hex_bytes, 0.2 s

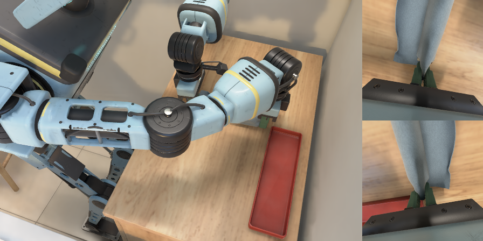R 226 751 572, 0 100 0, 28 0 96, 12. L 35 749 632, 13 99 -4, -29 0 -96, 7. Base. Camera 771, -1 79 61, 100 1 0

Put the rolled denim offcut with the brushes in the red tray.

7F28017CB800800800EB380A7FB7C9800800800F26800800800
